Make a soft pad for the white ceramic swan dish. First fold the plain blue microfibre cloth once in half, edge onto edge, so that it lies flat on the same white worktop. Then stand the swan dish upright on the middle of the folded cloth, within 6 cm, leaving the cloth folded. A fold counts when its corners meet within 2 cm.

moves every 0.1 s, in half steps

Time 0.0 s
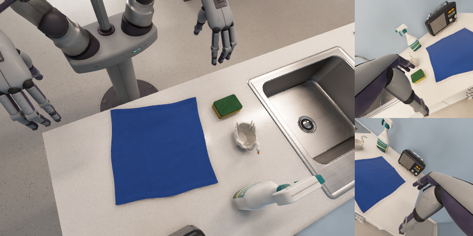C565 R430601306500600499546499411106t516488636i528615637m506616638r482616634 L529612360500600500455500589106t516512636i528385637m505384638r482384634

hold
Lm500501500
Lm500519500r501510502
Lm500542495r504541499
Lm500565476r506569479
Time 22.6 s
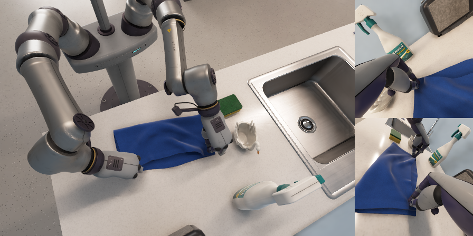C565 R472659277500600501600500492000t515547637i523553637m506537595r489527573 L537660292507599488450514585000t515455638i522448637m506463596r489472570

L501504499
R496502499 L503504500
R494504498 L507504501
R490504496m500498495 L511504502
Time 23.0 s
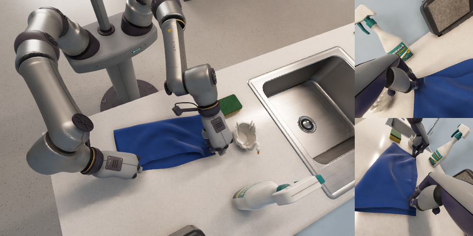C565 R472659276500600501600500492000t515547637i523553637m506537595r489528570 L537660292507599488450514585000t515455638i522448637m505463596r489472570

R487502497 L513504503
R487502497 L513502503
R489504498 L513502503
R490504496 L510504501
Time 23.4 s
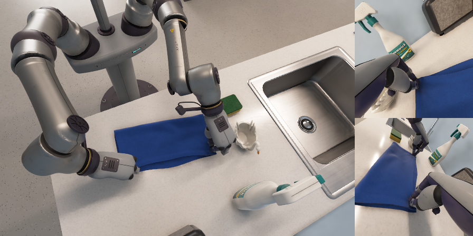C565 R469659276500600501600500492000t515548637i523553638m506538595r489528570 L539660292507599488450514585000t516455638i522448637m506463596r489472570

R491502498m500498495 L507504501m500502495
L506504500
hold
hold
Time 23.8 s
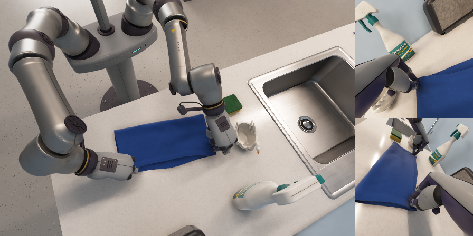C565 R469659276500600501600500492000t515548637i523553638m505538595r489528570 L540660293507599488450514585000t516455638i522448637m506463596r489472570

hold
R494482500 L500484506
R490458502 L499464510
R483438504499502499500 L498446517495492503500
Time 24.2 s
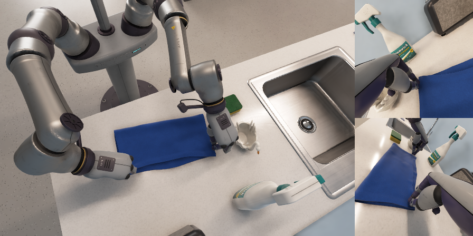C565 R467655276500600501600500492000t514547637i523553637m506538595r489528570 L540656294507599488450514585000t515455637i522448637m505463596r489472570

R476434503500504500500m500498495 L497438521490482505500m500502495
R470434503500510500500 L497438527488474508500
R466442502500516500500 L500446527488470511500
R459448504500518500500t502500500i500501501r500501505 L506448529488468511500t501498499i500497501r500499505
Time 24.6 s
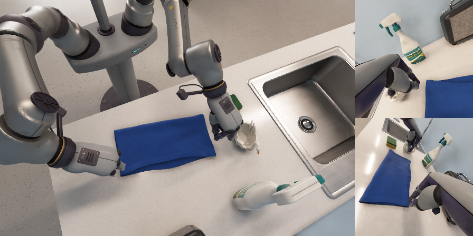C565 R461641276500600500599500484000t514547637i523553637m506538595r489528570 L540643299504598481435517574000t515455637i522448637m506463596r489472570

R455458503500518500500m500498498r500502510 L513454530486468509500m500502496r500499510
R449462503499520501500m500497500r500502512 L524458530486468509500m500502498r500498513
R442468505499520501500t501503499i500498499m500498501r500502511 L537466527486468509500t500492498i499506498m500502500r500499510
R439478505500518500500t501506498i500495498 L547478523488468511500t501486496i499513495m500502497r500499504
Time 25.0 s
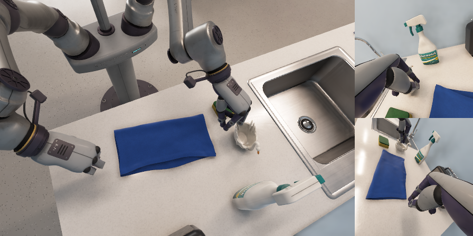C565 R450633277500600500596500470000t517545638i523556638m505536596r489530582 L545634304502596472418518554000t517455637i523444638m506464596r489471583

R437482505500518500500t501511496i499490496m500499499r500500503 L552486519487468512500t500487496i499511496m500502495r500500499
R439484505501518501500t502525490i498476489m500498495r500499496 L555494516486470509500t500495498i500502499m500502496r500500499
R440482508500518500500t503528488i498473487 L555494516488470508500t500498499i500499500m500501499r500500502
R442486505500516500500t503524490i498477489m500498495r500499495 L550496512488472508500t500495498i500502499m500501501r500499504
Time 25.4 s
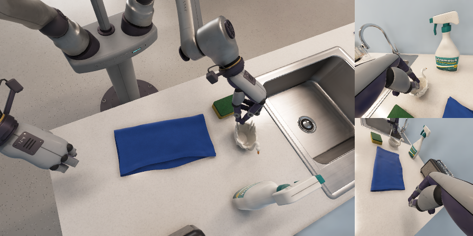C565 R437629279500600500590500457000t515546637i523553638m505536595r489529582 L557632308502593463406515532000t517455637i523444638m505464596r489470583

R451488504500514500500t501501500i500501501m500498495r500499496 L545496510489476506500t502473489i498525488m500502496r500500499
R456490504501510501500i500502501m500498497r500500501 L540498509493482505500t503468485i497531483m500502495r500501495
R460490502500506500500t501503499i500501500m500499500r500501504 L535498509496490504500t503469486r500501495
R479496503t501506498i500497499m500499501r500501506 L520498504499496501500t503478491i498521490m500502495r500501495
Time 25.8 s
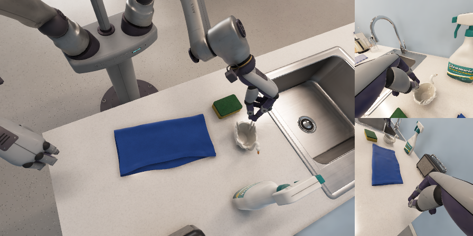C565 R427626280501600500587500450000t517545638i523556638m505536595r489529581 L566631310503591458402512518000t516453637i523446638m506464595r489471581

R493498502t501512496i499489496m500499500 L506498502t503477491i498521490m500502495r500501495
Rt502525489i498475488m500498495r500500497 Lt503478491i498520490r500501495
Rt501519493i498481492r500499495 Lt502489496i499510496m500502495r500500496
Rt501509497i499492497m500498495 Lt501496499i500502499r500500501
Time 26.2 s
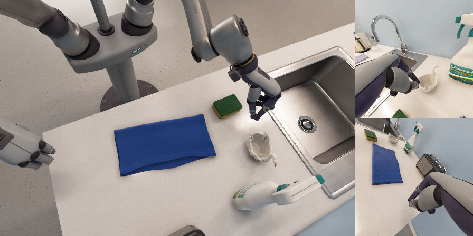C565 R426626280501600500587499450000t516546637i523554638m505536595r489529582 L566631310504591458402512517000t516454637i523446638m505464595r489472575

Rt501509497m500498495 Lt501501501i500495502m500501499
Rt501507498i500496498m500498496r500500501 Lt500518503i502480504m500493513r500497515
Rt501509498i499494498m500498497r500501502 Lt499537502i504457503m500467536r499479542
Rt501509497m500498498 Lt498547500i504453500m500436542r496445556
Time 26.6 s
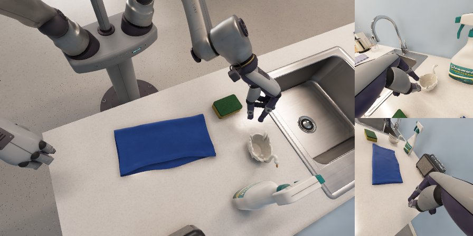C565 R426626280501600500587500450000t516545637i523555638m506536595r489529581 L566631310504591458402512517011t517469640i524426642m505457609r489469592

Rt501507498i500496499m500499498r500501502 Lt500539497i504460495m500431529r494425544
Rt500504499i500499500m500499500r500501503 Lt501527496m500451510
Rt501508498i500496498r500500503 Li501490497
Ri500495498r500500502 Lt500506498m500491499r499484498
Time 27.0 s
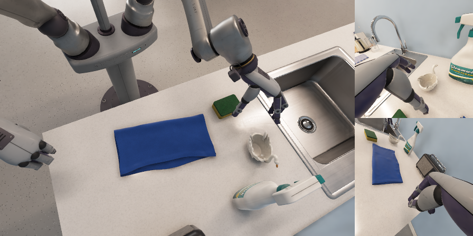C565 R426626280501600500587500450000t517545638i523556638m506536596r489530584 L566631310504591458402512517106t517511636i528386638m505389639r483396636

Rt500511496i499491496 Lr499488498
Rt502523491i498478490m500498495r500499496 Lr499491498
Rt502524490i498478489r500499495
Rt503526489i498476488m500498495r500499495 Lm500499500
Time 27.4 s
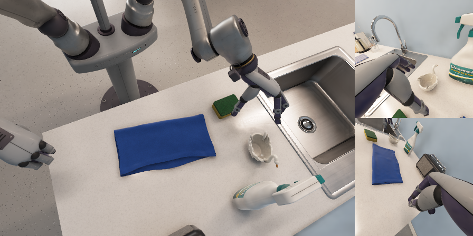C565 R426626280501600500587500450000t516546637i523554638m506536595r489529582 L566631310504591458402512517106t517512636i528385637m505385638r482384634

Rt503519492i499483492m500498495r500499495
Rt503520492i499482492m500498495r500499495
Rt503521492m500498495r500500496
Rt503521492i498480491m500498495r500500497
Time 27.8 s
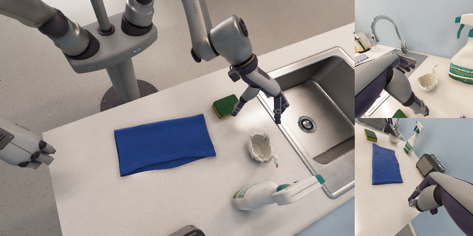C565 R426626280501600500587500450000t516546637i523554638m505536594r489528576 L566631310504591458402512517106t517512635i528385637m506384638r482384634

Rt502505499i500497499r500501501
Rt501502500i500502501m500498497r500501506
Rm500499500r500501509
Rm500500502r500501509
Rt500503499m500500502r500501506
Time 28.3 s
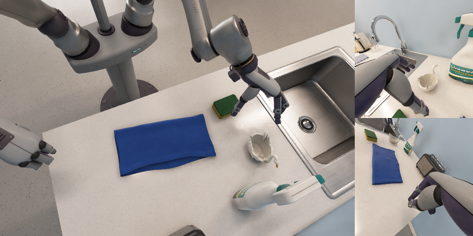C565 R426626280501600500587500450000t517544638i523556638m506536595r489529583 L566631310504591458402512517106t517512635i528385637m506384638r482384634

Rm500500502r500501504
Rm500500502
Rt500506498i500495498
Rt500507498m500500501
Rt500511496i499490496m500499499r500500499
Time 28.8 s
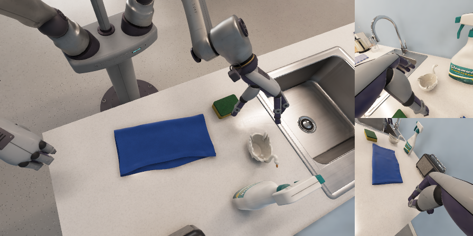C565 R426626280501600500587500450000t517545638i523556638m505536596r489530587 L566631310504591458402512517106t517512635i528385637m506384638r482384634

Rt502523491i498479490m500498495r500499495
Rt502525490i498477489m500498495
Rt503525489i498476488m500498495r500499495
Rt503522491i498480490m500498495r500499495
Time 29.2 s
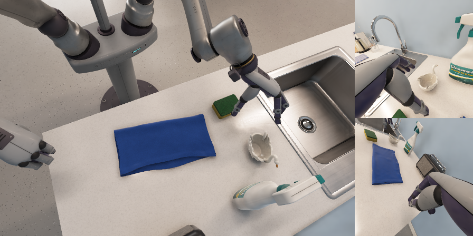C565 R426626280501600500587500450000t516546637i523554638m506536594r489529582 L566631310504591458402512517106t517512635i528385637m506384638r482384634

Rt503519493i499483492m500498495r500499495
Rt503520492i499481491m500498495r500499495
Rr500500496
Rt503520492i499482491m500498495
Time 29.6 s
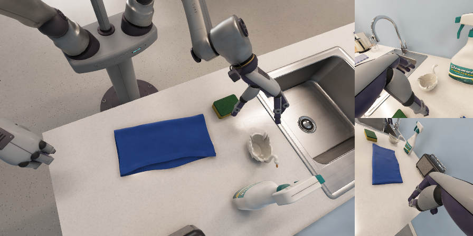C565 R426626280501600500587500450000t516546637i523554638m506536594r489529575 L566631310504591458402512517106t517512635i528385637m505384638r482384634

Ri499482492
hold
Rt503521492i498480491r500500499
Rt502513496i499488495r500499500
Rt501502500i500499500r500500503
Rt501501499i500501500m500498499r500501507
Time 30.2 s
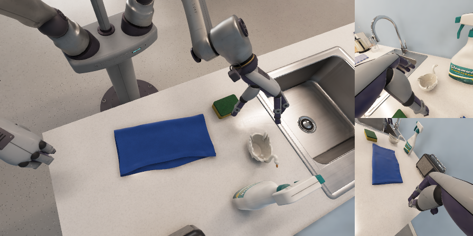C565 R426626280501600500587500450000t516545638i523555638m505536594r489528576 L566631310504591458402512517106t517512635i528385637m506384638r482384634

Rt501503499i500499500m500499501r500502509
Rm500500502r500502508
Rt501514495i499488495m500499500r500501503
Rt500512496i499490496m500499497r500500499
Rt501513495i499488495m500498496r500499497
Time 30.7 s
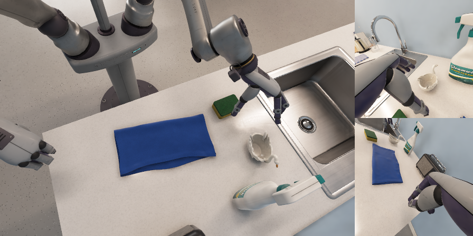C565 R426626280501600500587500450000t517546637i523555638m505535595r489530584 L566631310504591458402512517106t517512635i528385637m506384638r482384634

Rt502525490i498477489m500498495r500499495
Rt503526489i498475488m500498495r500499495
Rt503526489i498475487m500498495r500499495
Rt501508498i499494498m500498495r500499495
